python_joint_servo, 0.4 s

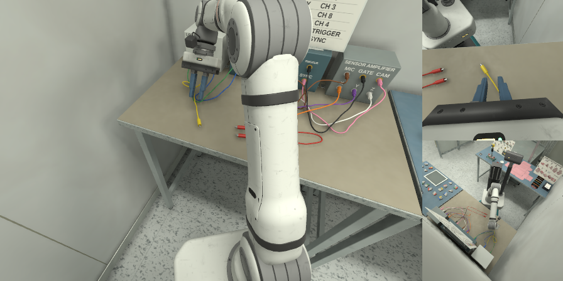R joints -3 27 82 17 97 -149, 538 90 81, -44 27 -86, 51 86 1, 22. Torso joints 307. Base. Head -10 49. Camera 0 136 475, 64 -11 -76, -17 -98 0
arm.servo_j([-0.052, 0.467, 1.435, 0.298, 1.691, -2.594])
arm.gripper.move(0.022)
torso.move(0.307)
base.move(0.000, 0.000, 0.000)
head.move(-0.175, 0.859)

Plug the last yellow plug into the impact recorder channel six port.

arm.servo_j([-0.137, 0.449, 1.509, 0.128, 1.687, -2.916])
